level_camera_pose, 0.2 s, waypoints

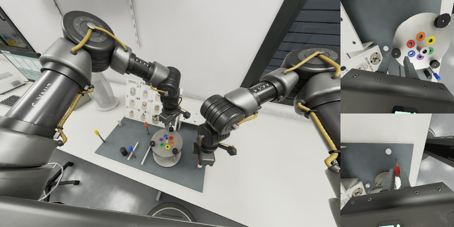R 131 500 204, 0 100 0, -7 0 -100, 15. L 0 493 382, 0 100 0, -68 0 -74, 36. Base. Camera 688, 0 72 70, 100 0 0
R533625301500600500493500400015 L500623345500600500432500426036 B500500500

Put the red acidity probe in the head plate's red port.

R533625301500600500493500400000 L490619343500600500443500418036
